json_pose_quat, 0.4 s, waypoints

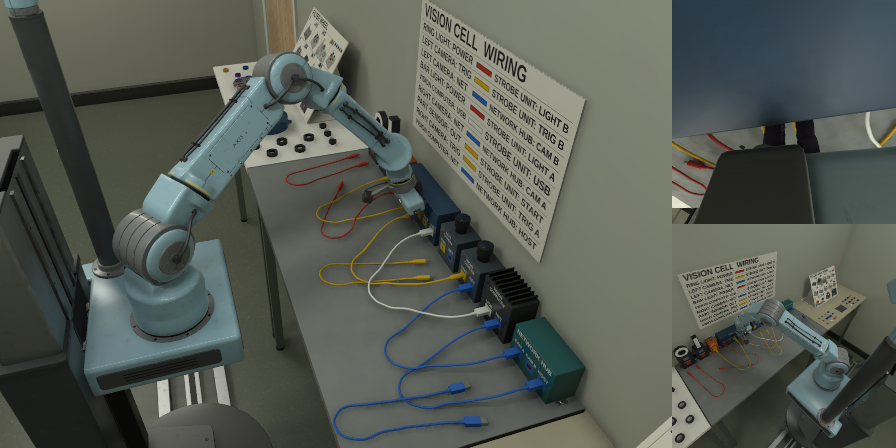R 661 184 40, 28 0 -96, 0 -100 0, 10. Base. Camera 164 -847 863, 22 76 -61, 96 -29 -1
{"arm": {"position": [0.661, 0.184, 0.040], "rotation": [0.000, 0.990, -0.002, 0.144], "gripper": 0.010}, "base": [0.000, 0.000, 0.000]}

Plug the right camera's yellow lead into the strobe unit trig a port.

{"arm": {"position": [0.670, 0.184, 0.039], "gripper": 0.000}}
